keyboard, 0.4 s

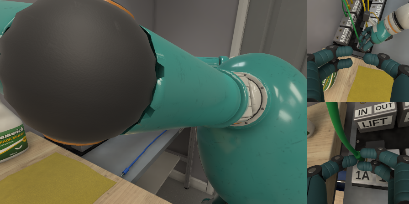R -288 351 589, -75 65 11, 39 30 87, 1, tips 0 -9 129, 12 12 131, -12 6 130. L -275 166 483, -3 70 72, 94 27 -22, 16, tips 0 17 130, 12 -16 131, -12 -16 131. Base. Camera 1262, 1 33 94, 100 -3 0

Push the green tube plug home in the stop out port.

R> f5 x1 thumb 0 4 -3 index 0 -3 -3 middle 0 -3 -1 L> x1
